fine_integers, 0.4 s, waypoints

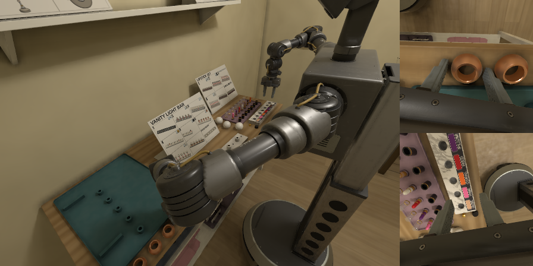R 373 -421 181, 0 0 -100, -100 4 0, 45. L 406 505 12, 0 0 -100, 24 97 0, 61. Base. Camera 65 755 722, 50 -63 -59, -81 -58 -7
37337,-42108,18105,-21746,22619,-23,4496,40600,50511,1202,3825,31171,2,6093,0,0,0

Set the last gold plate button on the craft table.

37340,-42114,18101,-21729,22654,10,4496,40672,50435,1887,3830,31170,1,5984,47,3,0
